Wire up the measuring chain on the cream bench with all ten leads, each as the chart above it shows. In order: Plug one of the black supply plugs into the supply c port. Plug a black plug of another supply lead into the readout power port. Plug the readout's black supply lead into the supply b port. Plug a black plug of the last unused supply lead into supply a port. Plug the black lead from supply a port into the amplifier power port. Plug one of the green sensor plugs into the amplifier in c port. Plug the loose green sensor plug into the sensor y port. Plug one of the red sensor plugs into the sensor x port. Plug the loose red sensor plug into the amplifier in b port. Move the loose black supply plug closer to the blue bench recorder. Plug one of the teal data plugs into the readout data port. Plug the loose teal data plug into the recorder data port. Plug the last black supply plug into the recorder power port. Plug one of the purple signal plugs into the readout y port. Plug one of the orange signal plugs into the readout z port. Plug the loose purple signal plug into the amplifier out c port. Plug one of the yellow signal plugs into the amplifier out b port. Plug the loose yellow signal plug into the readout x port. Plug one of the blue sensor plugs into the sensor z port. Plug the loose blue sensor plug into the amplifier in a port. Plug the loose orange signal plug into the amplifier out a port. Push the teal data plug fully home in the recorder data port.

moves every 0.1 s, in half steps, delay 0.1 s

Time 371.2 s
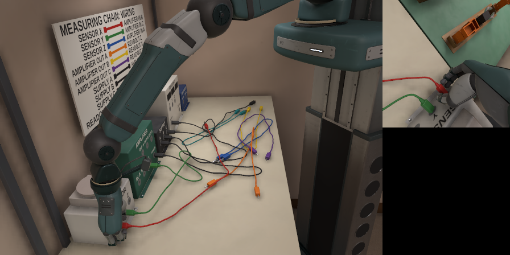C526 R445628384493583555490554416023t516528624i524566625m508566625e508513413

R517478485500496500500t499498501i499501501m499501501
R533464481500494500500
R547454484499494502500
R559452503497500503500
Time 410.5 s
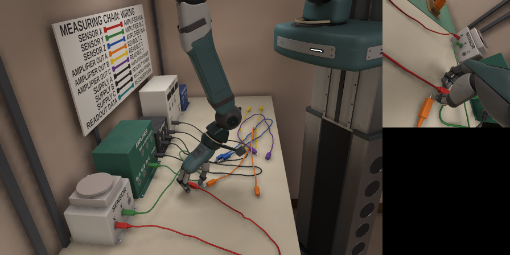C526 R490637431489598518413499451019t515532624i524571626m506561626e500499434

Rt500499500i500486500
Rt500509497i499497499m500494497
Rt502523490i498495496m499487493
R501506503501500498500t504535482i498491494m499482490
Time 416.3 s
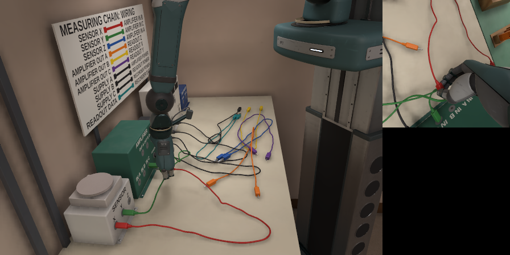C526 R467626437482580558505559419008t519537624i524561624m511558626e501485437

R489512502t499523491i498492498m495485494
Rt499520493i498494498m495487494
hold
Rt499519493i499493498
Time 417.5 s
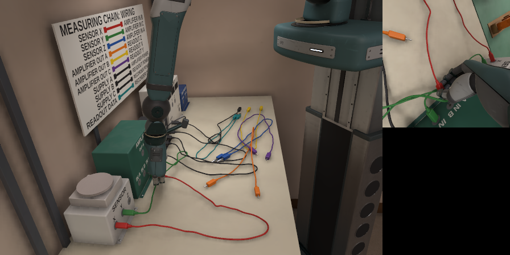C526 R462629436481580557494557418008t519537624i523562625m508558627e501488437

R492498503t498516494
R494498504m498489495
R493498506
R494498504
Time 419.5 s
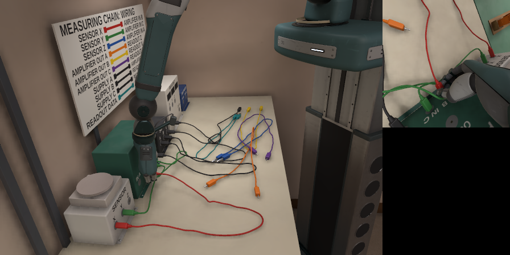C526 R455628439482580558502559419007t520538624i524561625m509559627e500491439

R473498504
hold
R484498502
R495498502
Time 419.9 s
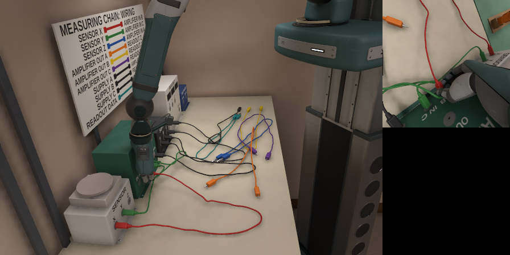C526 R454628439482580558502559419007t521538624i524561625m509559627e500491439

R499498502
hold
Rt501536480i497483493m495477487
hold
hold
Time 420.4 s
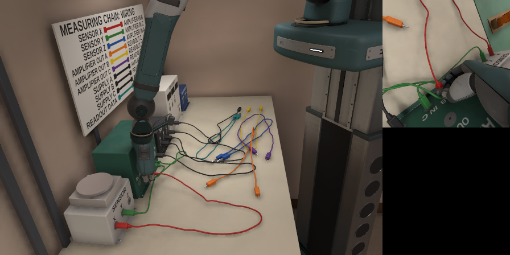C526 R454628439482580558502559419007t520538624i524561625m509559627e500491439

R500500500500500500500
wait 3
Rt500534482i497484494m496478488
Rt498521491i498491497m497488493
Rt496500499i499500500m498501497
Rt496489500i500505500m500508498
Rt496488500i500505500m499508499
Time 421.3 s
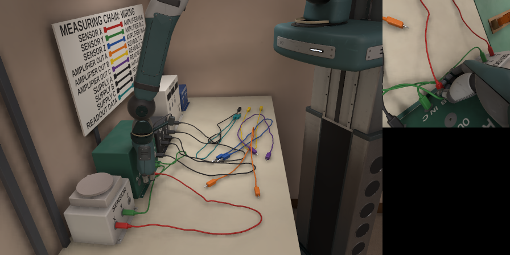C526 R454628439482580558501559419011t519536624i523563625m507560625e500491439

Rt496489500i501505500m500507500
Rt497492500i500502500m500502500
hold
R502500501499504502500i500499500
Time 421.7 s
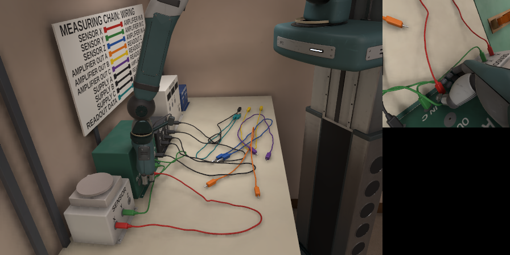C526 R454628439482580558501559419027t514526624i524568625m507568625e500491439

R504502501497516503500
R506504502496524505500t500498501
R508506501495526507500
R509504499496522505500t501501500
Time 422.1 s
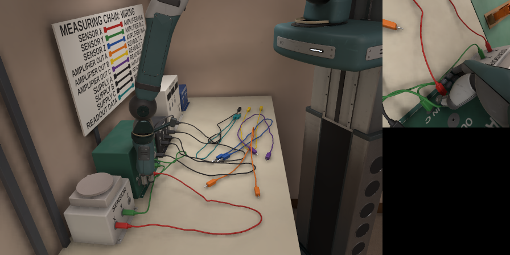C526 R455629439487581558489557418029t514523624i524567625m507567625e500490440

R506502500497512503500i500501500
Rt502511498i499497499m499496499
Rt502518495i499493498m499492497
Rt503526492i499488497m499488496
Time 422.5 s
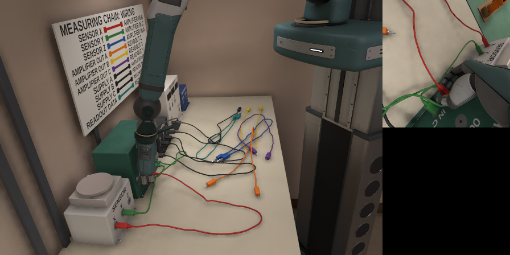C526 R456629439489581557482555418020t515530623i523565624m506565624e500490440

Rt504529487i498485495m499486494
R499500497t504528487i498486495m500486494
Ri498486495m500485494
Rt504528486i498486495
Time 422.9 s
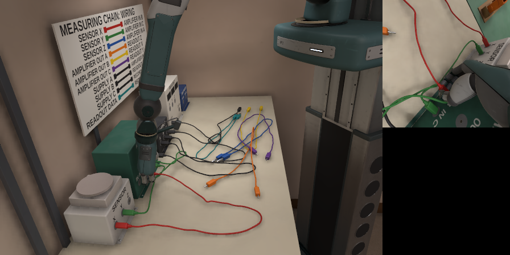C526 R456629439489581557482555418008t516537622i523560623m506560623e500490440

Rt504529486i498485495m499485494
Rt504530485i498484494m498484493
R499500502501498498500t504531485i498483494
R496498505501496496500
R493498506501496496500m500483492
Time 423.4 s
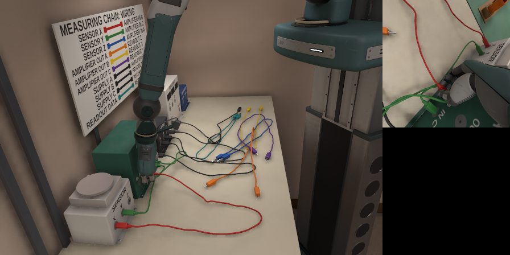C526 R456629439490581557483555418008t516537622i524559625m505560624e500490440

R487498506
R481498505t503532484i496482492m499482491
R474498505
R474498507
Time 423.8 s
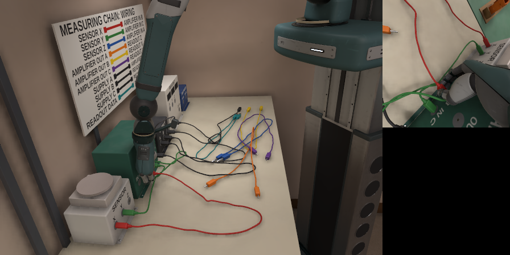C526 R455629439490581558486556419007t519537623i523560625m511560625e499491440

R476498508
R480498507
R492498505
R500500504
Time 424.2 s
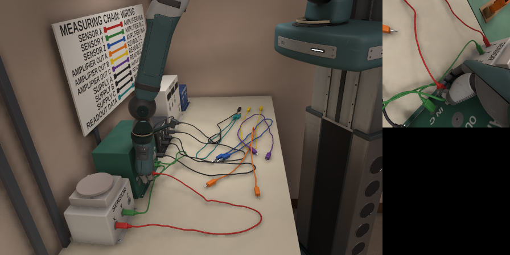C526 R455629440490581558486556419007t520538623i523560625m511560625e499491440

hold
R498500506
R497500503
hold
R499500502500500500500
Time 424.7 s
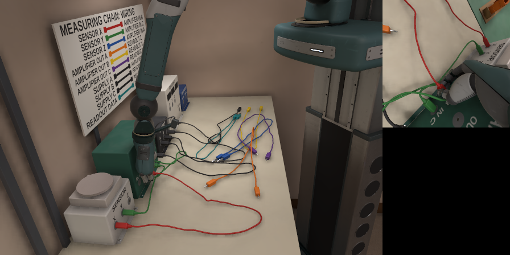C526 R455629439490581558485556419008t519537623i522560625m510560625e499491440

hold
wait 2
R500500500
hold
hold
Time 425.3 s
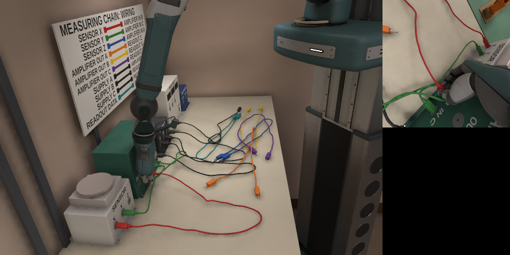C526 R456629439490581558485556419007t518537623i522560625m510560625e500490440

hold
Rt502532484i498481493
Rt500524489i499486495m495487494
Rt498507498i501497499m496497498
Rt497492501i501506500m498505500
Rt497490501i501507500m499507500
Rt497489501i501507500m500507501
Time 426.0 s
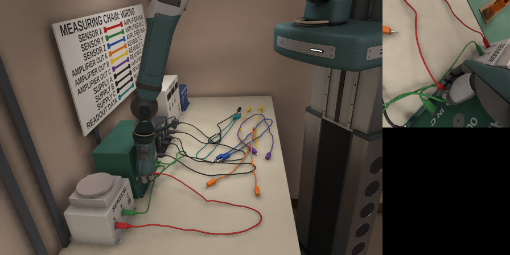C526 R456629439490581558485556419014t517534623i523563625m507562624e500490440

Ri501503500m500506501
Rm500506502
hold
R504500500501498498500t500501500m500506502
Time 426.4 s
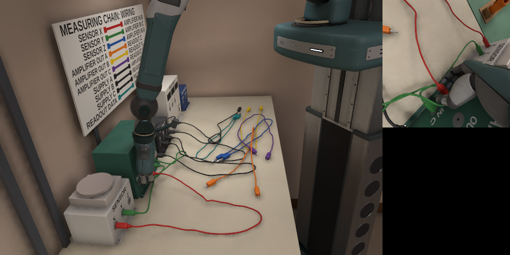C526 R456629439490581558485556419026t515525624i524567625m506565624e500490440

R508500501501498496500t500505500i499496500m500500501
R506502500m500497501
Rt500504500i500496500
Rt500504500i500496500m500494500
